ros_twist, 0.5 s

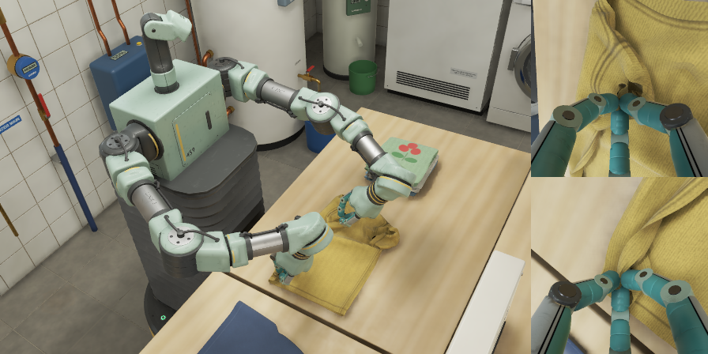R 475 -160 829, -43 7 -90, 90 1 -44, 3, tips 0 -8 148, 9 5 147, -8 6 147. L 525 82 837, -59 0 -81, 59 68 -43, 3, tips 0 9 147, 7 -5 148, -9 -5 147. Base. Camera 1004 -841 1900, -47 59 -65, 82 56 -9

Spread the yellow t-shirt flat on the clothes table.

right_twist: {linear: {x: 0.000, y: 0.000, z: 0.000}, angular: {x: 0.00, y: 0.00, z: 0.00}}
right_gripper: {position: 0.036}
right_thumb: {thumb_x: 0.000, thumb_y: -0.064, thumb_z: 0.011}
right_index: {index_x: 0.056, index_y: 0.032, index_z: 0.014}
right_middle: {middle_x: -0.057, middle_y: 0.032, middle_z: 0.015}
left_twist: {linear: {x: 0.000, y: 0.000, z: 0.000}, angular: {x: 0.00, y: 0.00, z: 0.00}}
left_gripper: {position: 0.036}
left_thumb: {thumb_x: 0.000, thumb_y: 0.060, thumb_z: 0.010}
left_index: {index_x: 0.064, index_y: -0.037, index_z: 0.016}
left_middle: {middle_x: -0.056, middle_y: -0.033, middle_z: 0.015}
cmd_vel: {linear: {x: 0.000, y: 0.000}, angular: {z: 0.000}}
